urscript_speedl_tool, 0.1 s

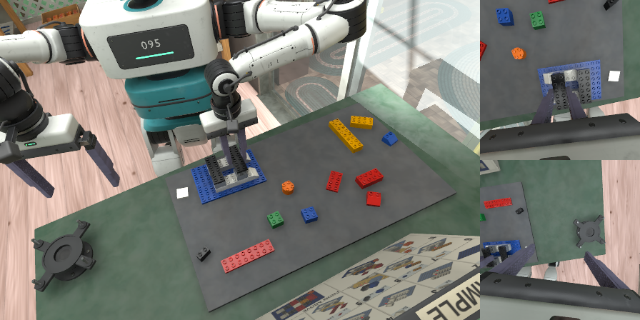R -379 482 356, 0 100 0, -99 0 -13, 128. L -78 638 534, 0 100 0, -94 0 -34, 31. Base. Camera 718, -8 77 63, 99 10 0

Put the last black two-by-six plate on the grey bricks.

speedl(in_tool([0.000, 0.000, 0.000, 0.00, 0.00, 0.00]), a=5) # right
rq_move(0) # right
speedl(in_tool([-0.002, 0.002, 0.004, 0.00, 0.00, 0.00]), a=5) # left
rq_move(255) # left
set_base([0.000, 0.000, 0.00])
